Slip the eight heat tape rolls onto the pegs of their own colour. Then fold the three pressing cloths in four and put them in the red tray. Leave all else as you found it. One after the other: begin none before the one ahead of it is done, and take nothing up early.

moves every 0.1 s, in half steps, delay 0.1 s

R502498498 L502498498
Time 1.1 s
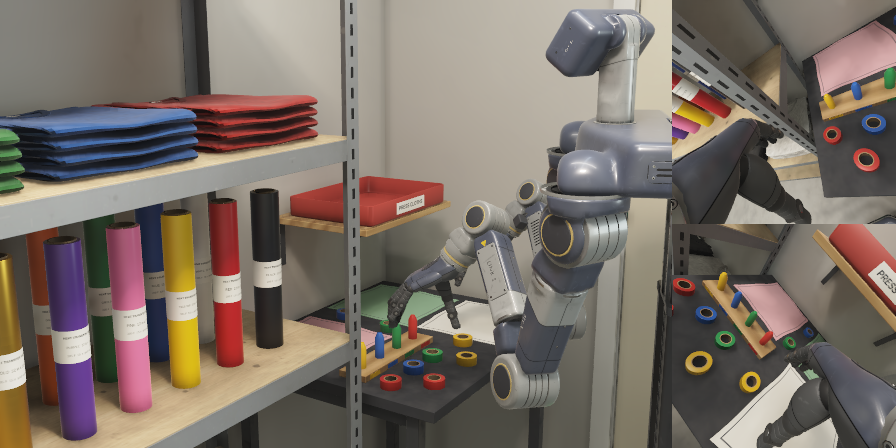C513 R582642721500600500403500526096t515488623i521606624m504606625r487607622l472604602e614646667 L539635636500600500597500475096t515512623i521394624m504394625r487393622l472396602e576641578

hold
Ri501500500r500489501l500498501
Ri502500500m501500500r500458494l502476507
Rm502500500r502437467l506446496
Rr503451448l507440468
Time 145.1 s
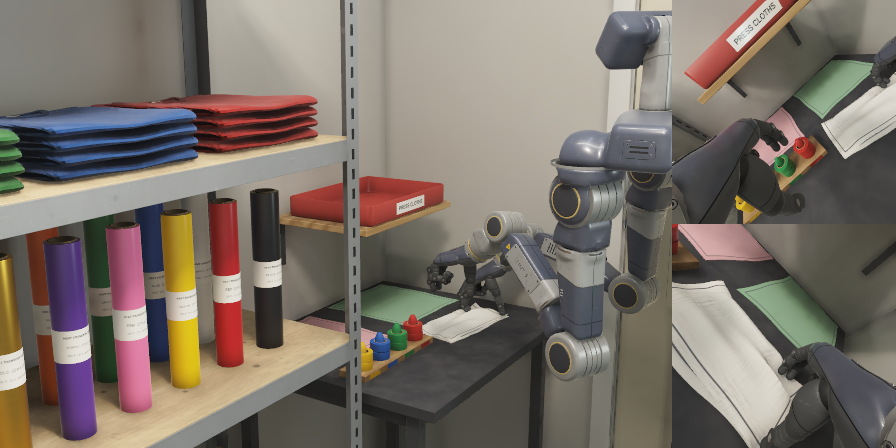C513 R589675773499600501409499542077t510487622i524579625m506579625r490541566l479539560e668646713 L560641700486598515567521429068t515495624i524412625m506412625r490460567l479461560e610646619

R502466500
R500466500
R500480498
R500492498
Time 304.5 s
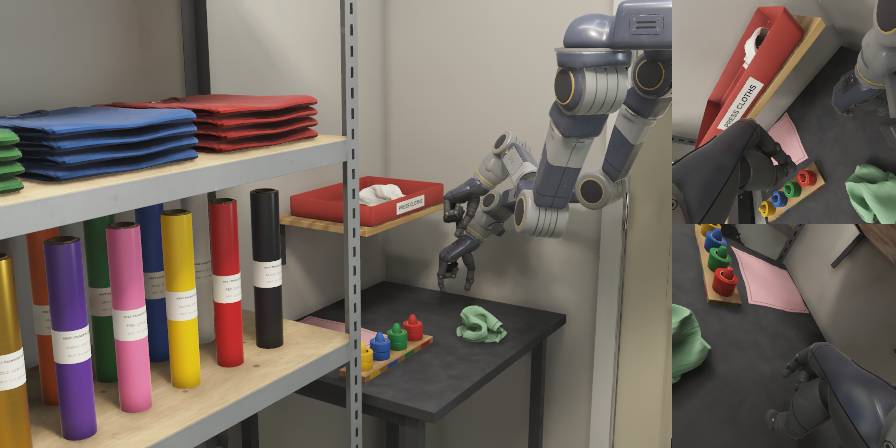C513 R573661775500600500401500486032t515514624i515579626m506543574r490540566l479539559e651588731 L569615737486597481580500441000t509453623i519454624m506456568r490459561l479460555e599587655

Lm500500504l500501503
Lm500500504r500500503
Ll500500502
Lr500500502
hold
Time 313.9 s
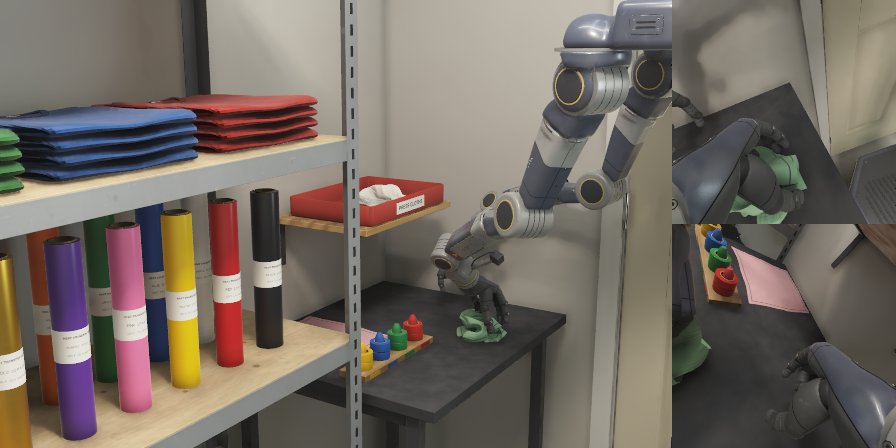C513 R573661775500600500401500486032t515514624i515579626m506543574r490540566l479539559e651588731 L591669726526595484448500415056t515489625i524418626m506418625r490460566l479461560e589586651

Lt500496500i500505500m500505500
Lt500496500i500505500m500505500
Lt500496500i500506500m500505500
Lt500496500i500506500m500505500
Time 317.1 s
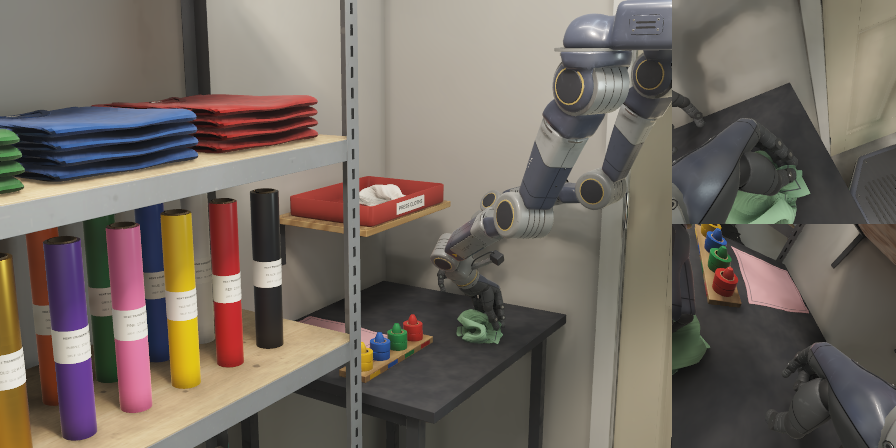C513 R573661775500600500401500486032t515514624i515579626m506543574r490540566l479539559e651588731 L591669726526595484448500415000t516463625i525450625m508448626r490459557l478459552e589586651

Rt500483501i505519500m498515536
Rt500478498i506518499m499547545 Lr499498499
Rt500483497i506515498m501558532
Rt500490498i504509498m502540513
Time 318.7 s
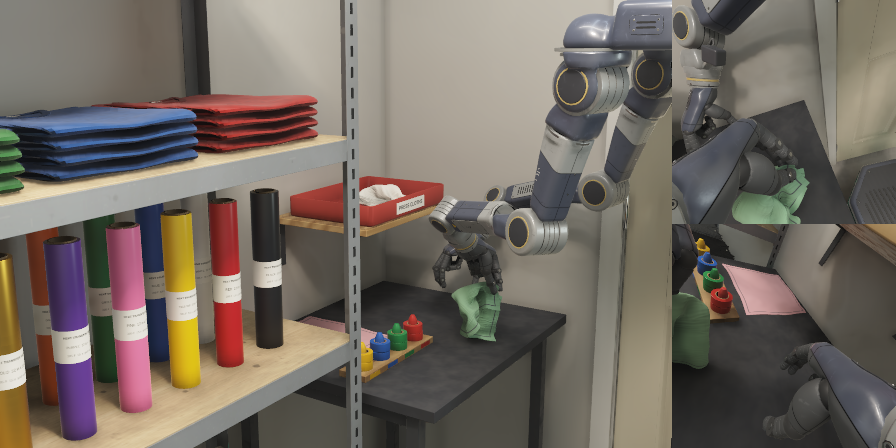C513 R575656771500599483400500497068t515506624i523589625m506590625r490540566l479539559e653589729 L588641723529595488461500408000t516463625i525450625m508448626r490457556l478458551e595593637

R507484480484512501500 L479448479500468494500
R507484480484512499500t500499500 L479450479500468496500
R507484478484512499500i499500500 L483450479498468496500
R511484477484512501500 L485450481500468496500
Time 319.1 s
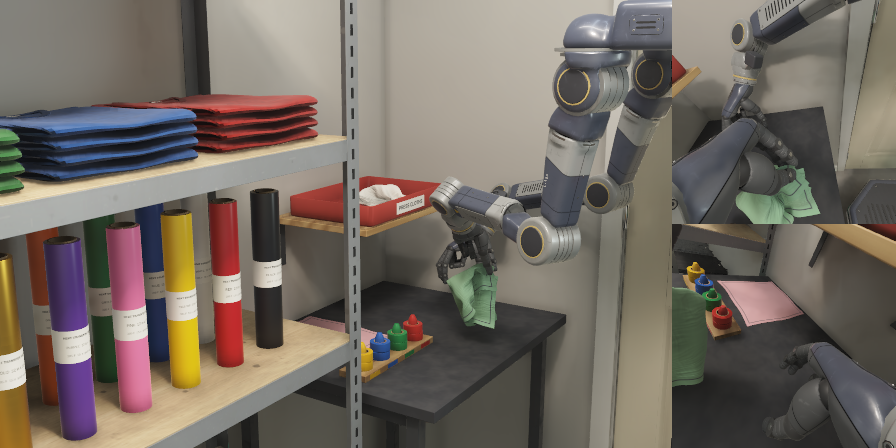C513 R577652766498596471400500506069t515505624i524589625m506590625r490540566l479539559e655591727 L584630720533594495484501401000t516463625i525450625m508448626r490457556l478458551e599595631

R511482479484510501500 L483450481500470496500
R511480479484510501500 L481452479500470496500
R510482473482510501500 L479454477500468496500
R510484469482510503500 L478456473502468496500
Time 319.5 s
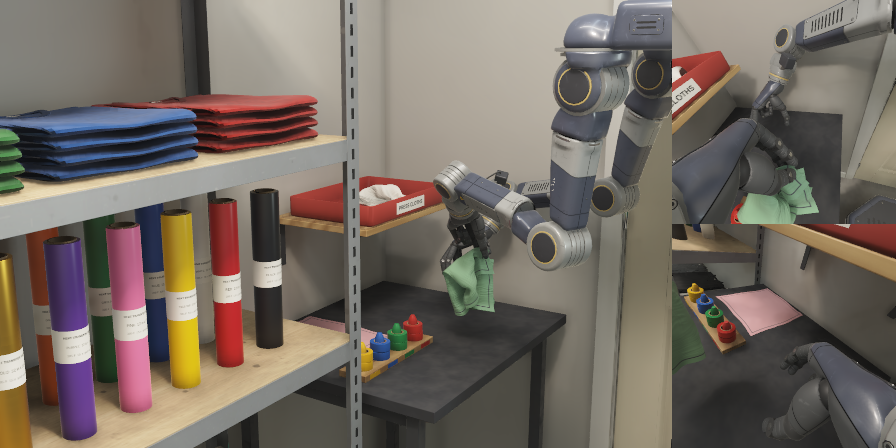C513 R579649761494591459401500514070t515505624i523589625m506589625r490540566l479539559e658592723 L580619716537593504508501400000t515463625i525450625m508448626r490457556l478458551e603596627

R510482467482508503500 L476458469504468496500
R508482465482508503500 L476464465506470496500
R506482466482508505500 L478468467508470496500
R508482463482508505500 L478470469508470496500
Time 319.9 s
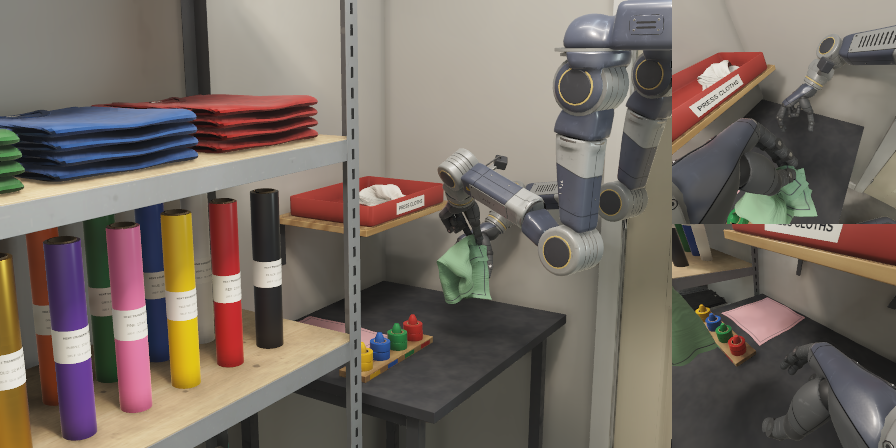C513 R580645754489585448402500521070t515505624i523589625m506589625r490540566l479539559e661594718 L574611710537591516531504405000t515462625i525450625m508448626r490457556l478458551e608596622

R508480463482508505500 L478468469506470496500
R508482463480508503500 L478466469506468496500
R506482464480506503500 L480468469506468496500
R506482466482506505500 L480470471508472498500
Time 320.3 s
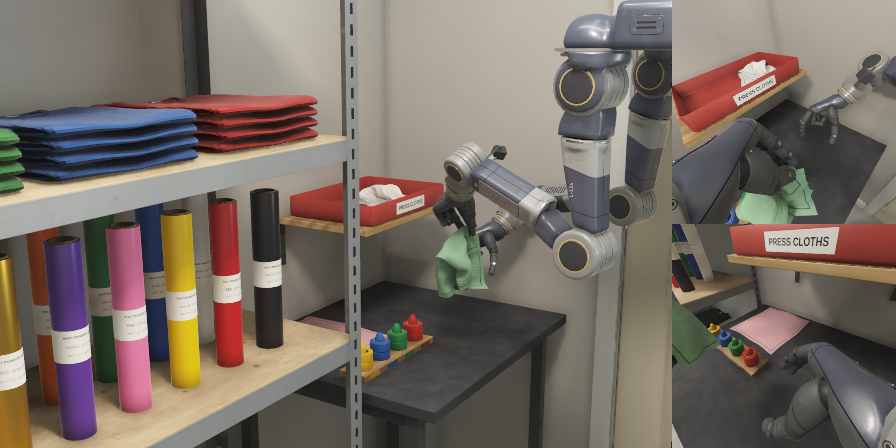C513 R581640746482576438404500527070t515505624i523589625m506589625r490540566l479539559e665595714 L569604704535589529553507416000t515462625i525450625m508448626r490457556l478458551e613596617

R506484468484506505500 L480472473506474498500
R506486472488506503500 L485476477504478496500
R505490478490504503500 L489482485504482498500
R503494486492504502500 L493490488502488500500
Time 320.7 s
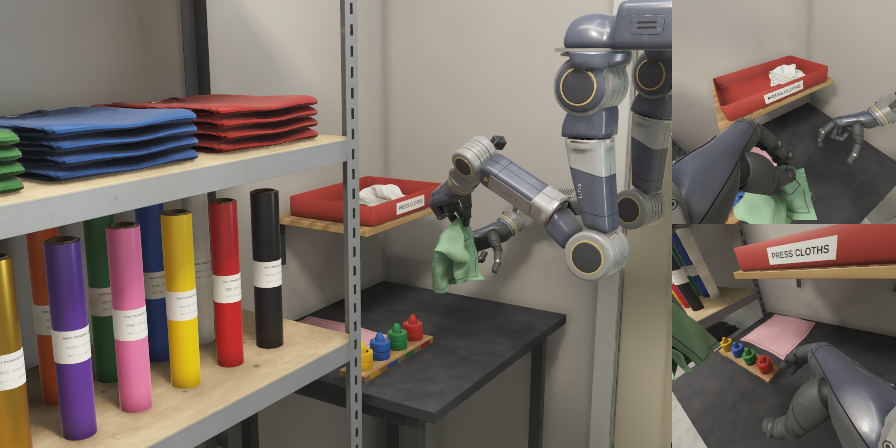C513 R582637739477569431405500531070t515505624i523589625m506589625r490540566l479539559e668596709 L565598700531587539568508427000t515462625i525450625m508448626r490457556l478458551e616596615

R500496494496502500500
L500498498
hold
hold
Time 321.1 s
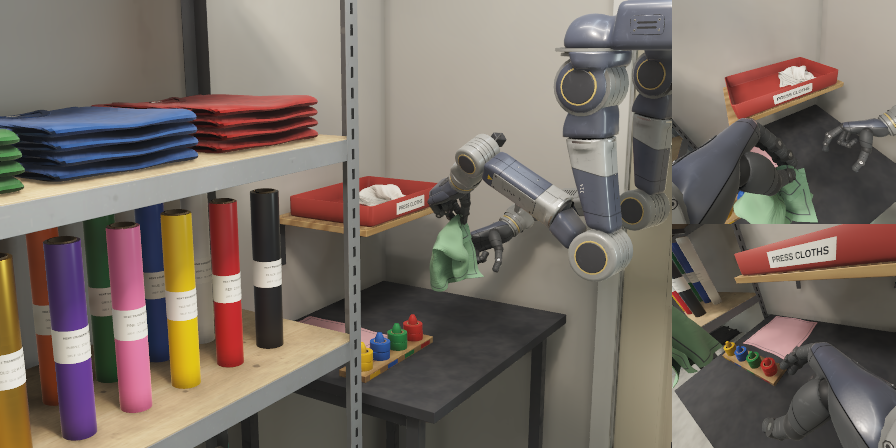C513 R581636738476567430405500532070t515505624i523589625m506589625r490540566l479539559e668596709 L564597699530587540571509430000t515462625i525451625m508448626r490457556l478458551e616596615

hold
hold
hold
hold
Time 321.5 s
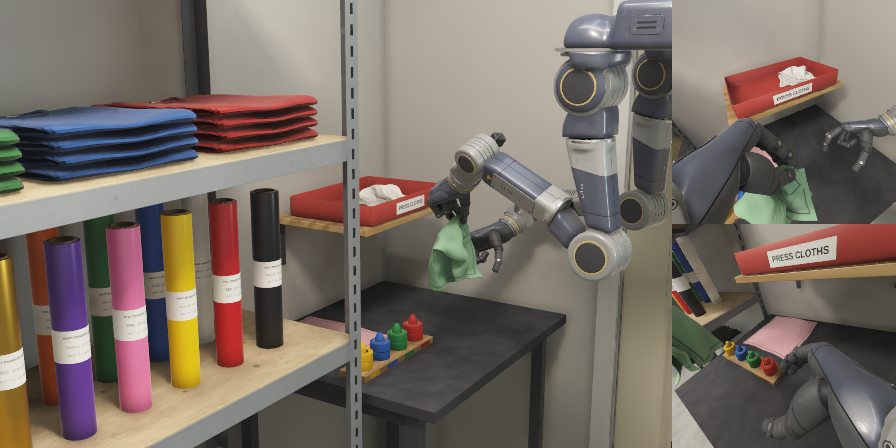C513 R581636738476567430405500532070t515505624i523589625m506589625r490540566l479539559e668596709 L564597699530587540571509430000t515462625i525451625m508448626r490457556l478458551e616596615

hold
hold
hold
hold
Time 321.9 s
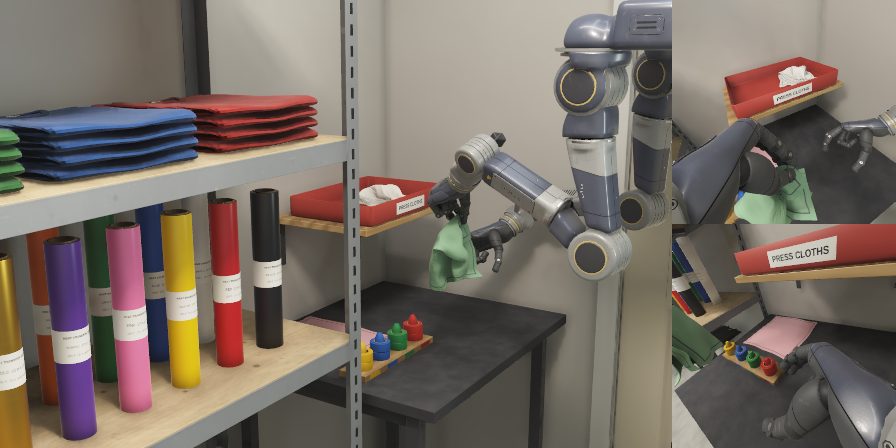C513 R581637738476567430405500532070t515505624i523589625m506589625r490540566l479539559e668596709 L564597699530587540571509430000t515462625i525451625m508448626r490457556l478458551e616596615

hold
hold
hold
hold
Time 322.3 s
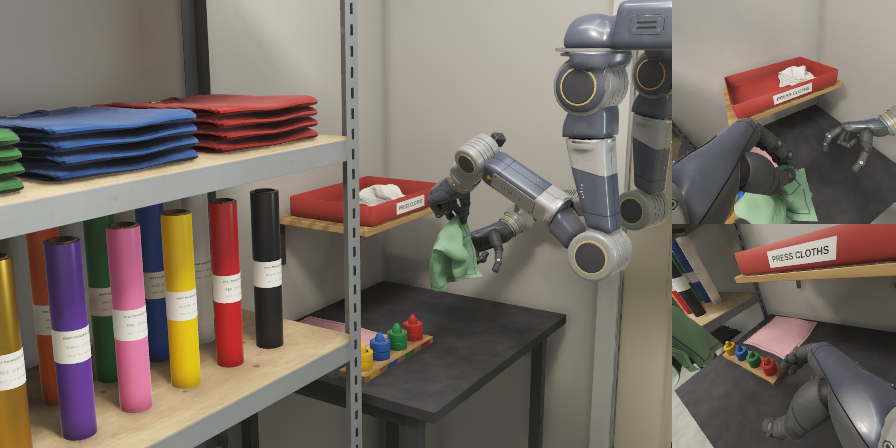C513 R581637738476567430405500532070t515505624i523589625m506589625r490540566l479539559e668596709 L564597699530587540571509430000t515462625i525451625m508448626r490457556l478458551e616596615

hold
R503494488494504498500t500502500i500499500m500498500
R504488474488510497500t500510500i500490500m500490500
R506484462482516495500t500512500i500488500m500488500
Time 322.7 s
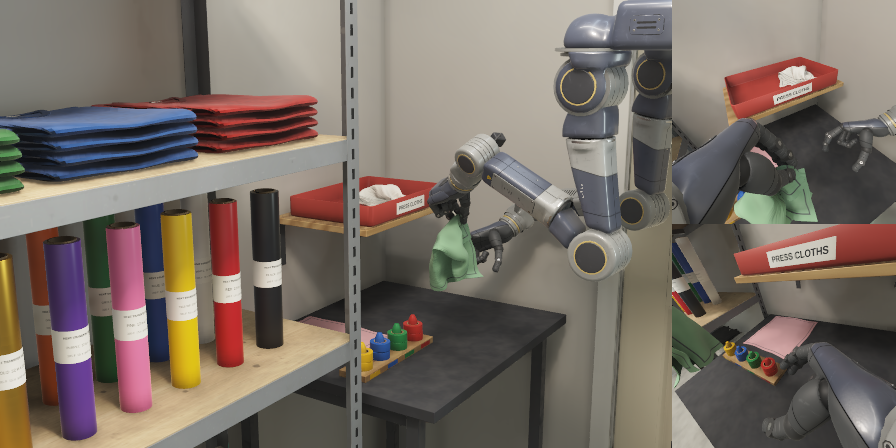C513 R582636737475565428406502534067t515506624i523589625m506588625r490540566l479539559e670596707 L564597699530587540571509430000t515462625i525451625m508448626r490457556l478458551e616596615

R505478454478518493500t500511500i500489500m500488500
R505476450476520493500t500510500i500488500m500488500
R505478450476520493500t500509500i500488500m500489500
R503480450476520493500t500509500i500495500m500495500
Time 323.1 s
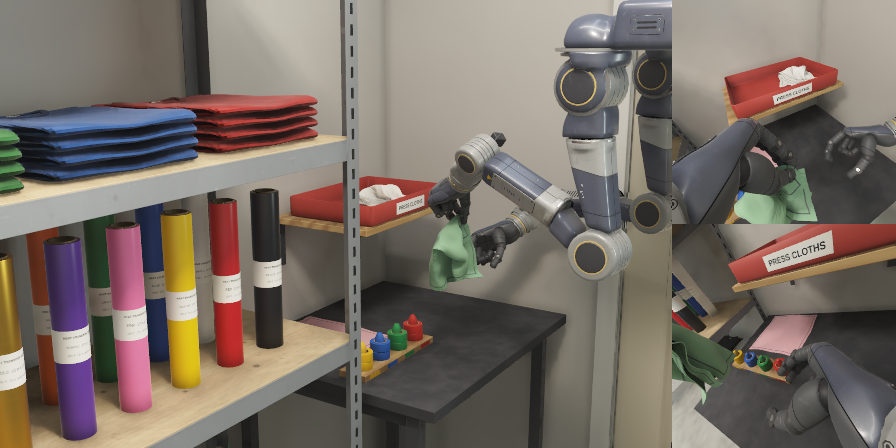C513 R582631727467554422412513546037t515520625i523572626m506572625r490540566l479539559e677596699 L564597699530587540571509430000t515462625i525451625m508448626r490457556l478458551e616596615

R501482448476522493500t500503500i500496500m500497500
R502484442476522493500i500499500m501500500
R504484438476522493500t500505498i500495499m500496499
R504486442480520495500t500502500i500499500m500499500
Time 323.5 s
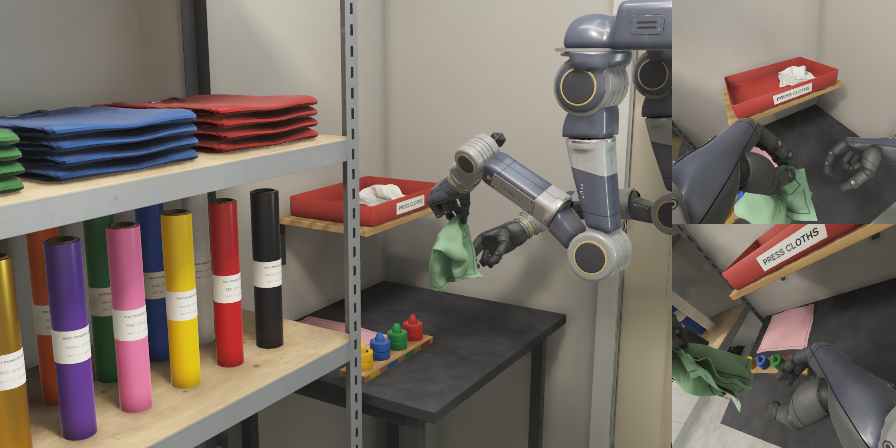C513 R582627715457541420421527556027t515525624i523567626m506567625r490540566l479539559e687594692 L564597699530587540571509430000t515462625i525451625m508448626r490457556l478458551e616596615

R503488450484518495500t500506499i500497499m500498499
R500490462486514497500t501511498i500495499m500496499r500500497l500500498
R500492474490510499500t500499500i500502500m500501500r500500501l500500501
R501496486494506498500m500502501l500500501
